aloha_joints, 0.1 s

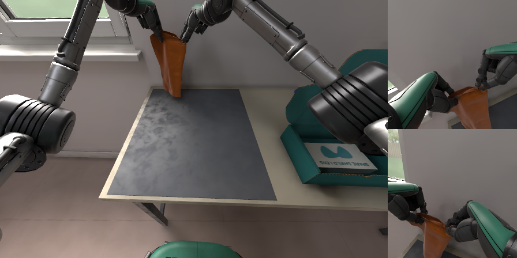R joints 100 8 -61 54 57 -49 50, 766 73 255, 24 56 -79, 95 2 31, 0, tips 15 38 125, 25 47 125, 3 45 125, -10 43 56, -22 42 51. L joints 87 22 -32 70 40 -72 27, 760 158 258, 30 -27 -91, -95 -2 -31, 0, tips 14 -39 125, 17 -52 126, 7 -45 63, -10 -43 56, -22 -42 51. Torso joints 158. Base. Head 3 34. Camera 191 5 394, 67 5 -74, 6 -100 -1
[1.526, 0.382, -0.552, 1.220, 0.698, -1.265, 0.472, 0.00, 0.014, -0.039, 0.125, 0.017, -0.052, 0.126, 0.007, -0.045, 0.063, -0.010, -0.043, 0.056, -0.022, -0.042, 0.051, 1.753, 0.138, -1.057, 0.946, 0.989, -0.848, 0.866, 0.00, 0.015, 0.038, 0.125, 0.025, 0.047, 0.125, 0.003, 0.045, 0.125, -0.010, 0.043, 0.056, -0.022, 0.042, 0.051, 0.158, 0.000, 0.000, 0.000, 0.058, 0.594]

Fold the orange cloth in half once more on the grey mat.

[1.513, 0.390, -0.547, 1.234, 0.699, -1.262, 0.476, 0.00, 0.018, -0.067, 0.112, 0.021, -0.025, 0.113, 0.007, -0.044, 0.063, -0.011, -0.042, 0.056, -0.021, -0.041, 0.051, 1.752, 0.150, -1.077, 0.968, 0.981, -0.848, 0.892, 0.00, 0.017, 0.061, 0.116, 0.021, 0.038, 0.121, 0.005, 0.037, 0.119, -0.011, 0.042, 0.056, -0.021, 0.042, 0.051, 0.158, 0.000, 0.000, 0.000, 0.060, 0.593]
